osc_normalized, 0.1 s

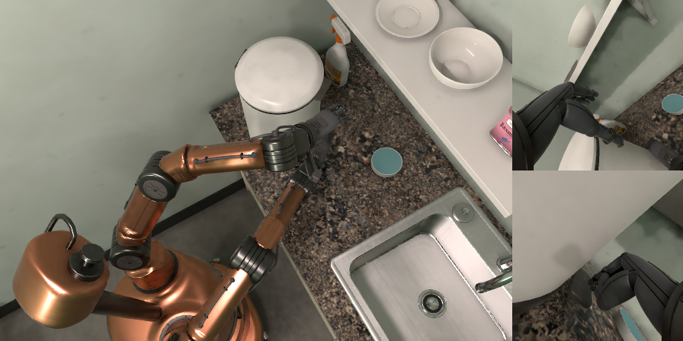R 698 218 64, 45 33 -83, 72 42 55, 0, tips 18 37 68, 14 40 105, 5 36 62, -9 34 56. L 638 105 418, 34 19 -92, -91 -19 -38, 81, tips 13 7 104, 17 -86 105, 3 -86 105, -10 -87 102. Camera 327 -276 1354, 10 37 -92, 88 -47 -10

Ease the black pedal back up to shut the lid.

[-0.044, -0.069, 0.064, -0.028, 0.043, -0.014, 1.00, 0.000, 0.000, 0.000, 0.002, -0.016, 0.000, 0.000, 0.000, 0.000, 0.000, 0.000, 0.000, 0.000, 0.000, 0.000, 0.000, 0.000, 0.000, -0.99, 0.000, 0.000, 0.000, 0.000, 0.000, 0.000, 0.000, 0.000, 0.000, 0.000, 0.000, 0.000]
